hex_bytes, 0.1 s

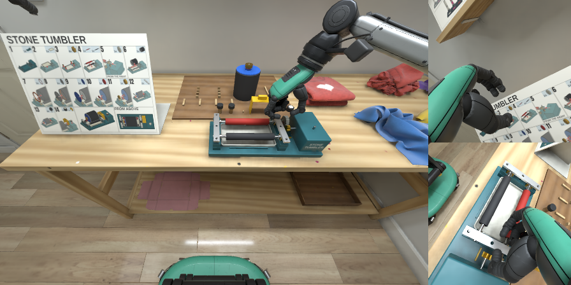R 210 274 330, 31 94 -12, -95 31 4, 13, tips 18 27 107, 18 67 108, 6 43 74, -10 41 66, -21 39 59. L -335 21 373, -9 87 48, 15 49 -86, 38, tips 15 -20 125, 24 -73 125, 6 -73 125, -10 -40 66, -21 -39 59. Base. Head 0 34. Camera 373, 0 76 65, 100 0 0

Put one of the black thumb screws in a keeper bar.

80080080080080080094D8007578698198C58557F38669038008008008008008008008008008008008009B0800800800800800800800800800800800800800800800800800800800800
